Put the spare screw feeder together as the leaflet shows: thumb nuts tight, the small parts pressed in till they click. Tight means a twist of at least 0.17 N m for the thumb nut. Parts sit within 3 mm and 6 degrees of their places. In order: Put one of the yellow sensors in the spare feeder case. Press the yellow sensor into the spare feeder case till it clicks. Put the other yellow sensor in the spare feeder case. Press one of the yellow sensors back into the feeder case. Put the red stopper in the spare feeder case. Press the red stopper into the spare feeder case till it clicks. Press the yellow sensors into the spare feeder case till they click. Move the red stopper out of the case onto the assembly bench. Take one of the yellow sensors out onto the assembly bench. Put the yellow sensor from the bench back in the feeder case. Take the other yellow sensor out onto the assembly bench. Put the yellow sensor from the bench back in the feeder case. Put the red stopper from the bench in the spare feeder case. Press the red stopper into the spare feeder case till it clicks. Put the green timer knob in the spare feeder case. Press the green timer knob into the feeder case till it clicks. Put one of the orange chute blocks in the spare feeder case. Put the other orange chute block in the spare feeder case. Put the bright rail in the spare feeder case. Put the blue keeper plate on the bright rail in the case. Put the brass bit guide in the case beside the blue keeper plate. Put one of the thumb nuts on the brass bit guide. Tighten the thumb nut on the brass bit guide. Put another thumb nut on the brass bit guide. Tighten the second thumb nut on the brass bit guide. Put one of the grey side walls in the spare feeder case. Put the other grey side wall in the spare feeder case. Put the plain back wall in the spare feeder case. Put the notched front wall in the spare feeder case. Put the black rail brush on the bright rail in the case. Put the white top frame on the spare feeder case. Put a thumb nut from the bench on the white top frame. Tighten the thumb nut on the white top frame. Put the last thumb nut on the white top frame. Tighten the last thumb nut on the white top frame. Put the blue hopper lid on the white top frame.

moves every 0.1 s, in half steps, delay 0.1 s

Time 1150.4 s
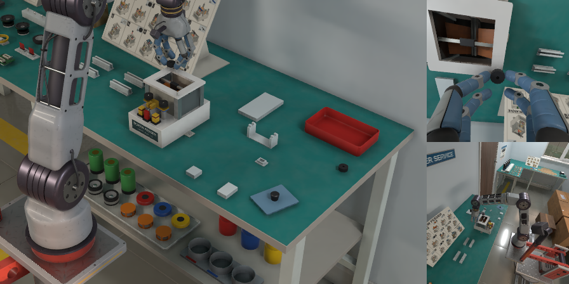C536 R478734671503600506415499553021t518482647i518519648m482516647r482484647e430650587

Rt500511495i500481492m500486494r500514494
Rt500523489i500465482m500471484r500529484
Rt500533481i500454470m500462472r500538472
R500500500500506500500t500533481i500455470m500468477r500532477
R501500499500512500500t500533481i500455470
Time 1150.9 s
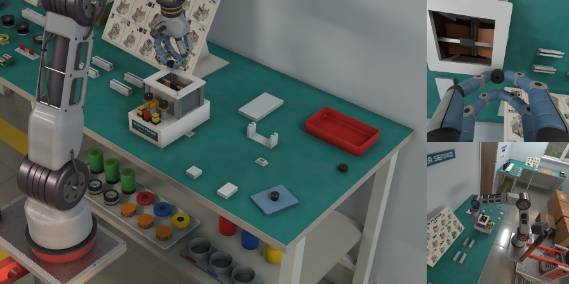C536 R478734671503600506415499553018t518483646i518517646m482505642r482495642e430650587

R501498499500520500500
R503498500500526500500
R503498500500524500500
R501498499500518500500
R500498500500510500500
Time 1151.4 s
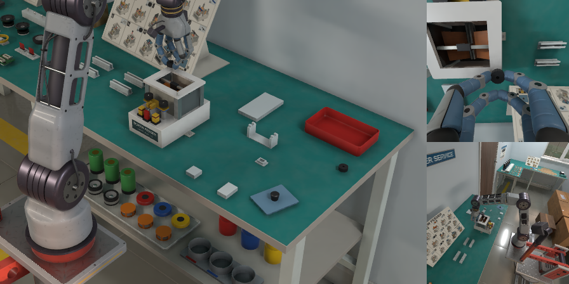C536 R479734671504600505426499567017t518484646i518517646m482505642r482495642e430650587

hold
hold
R500498500500506500500
R500498500500514500500
R501498499500522500500
